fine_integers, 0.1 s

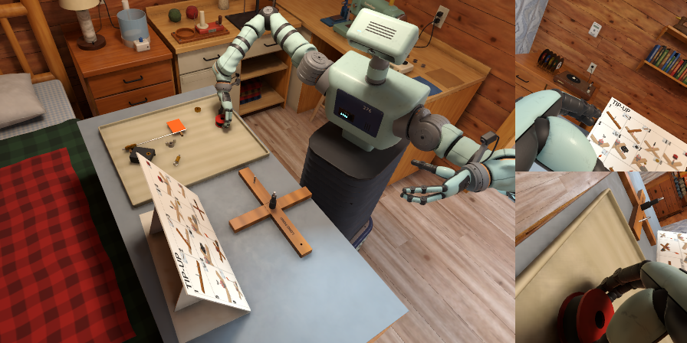R 377 -430 27, 26 -12 -96, 41 91 0, 61, tips 13 2 105, 20 76 106, 5 76 106. L 491 311 382, 27 -93 -24, -96 -28 1, 81, tips 13 10 103, 18 -89 104, 3 -89 105. Base. Camera 1104 385 913, -52 -43 -74, -69 72 7
37724,-43017,2655,5985,27900,-882,6110,1276,247,10473,1994,7628,10552,523,7607,10551,49135,31081,38161,16218,-11980,12556,8060,1268,1028,10333,1783,-8897,10428,342,-8946,10526,0,0,0

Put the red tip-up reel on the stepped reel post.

37713,-43016,2668,5988,27900,-880,5391,1275,635,10474,1995,7239,10553,523,7122,10551,49144,31078,38154,16216,-11984,12561,8060,1267,1024,10334,1784,-8896,10429,342,-8945,10527,0,-1,-1
